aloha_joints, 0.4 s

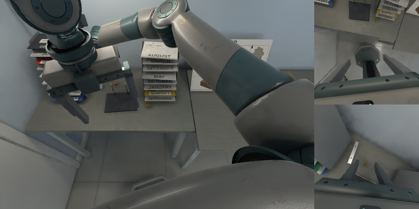R joints 91 -2 -120 54 -91 53 -122, 817 34 142, 37 2 -93, 6 -100 0, 61. L joints 156 4 -136 133 -27 33 -117, 357 31 384, -4 -6 -100, 0 -100 6, 128. Torso joints 742. Base. Camera 124 -22 715, 53 -18 -83, -31 -95 0
[2.728, 0.063, -2.380, 2.330, -0.473, 0.584, -2.035, 1.00, 1.589, -0.031, -2.098, 0.948, -1.590, 0.929, -2.121, 0.48, 0.742, 0.000, 0.000, 0.000]

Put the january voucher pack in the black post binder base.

[2.581, 0.114, -2.327, 2.315, -0.529, 0.522, -1.957, 1.00, 1.590, -0.031, -2.098, 0.948, -1.590, 0.930, -2.121, 0.48, 0.742, 0.000, 0.000, 0.000]
